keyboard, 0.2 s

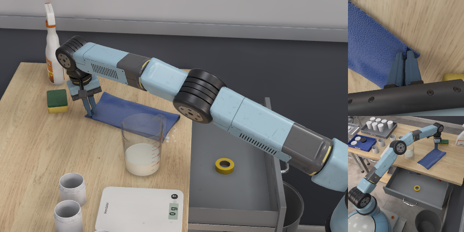R -245 1064 1542, 16 98 9, -93 19 -33, 7. Camera 1990, 1 57 82, 100 -2 0

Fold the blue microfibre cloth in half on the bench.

> z27
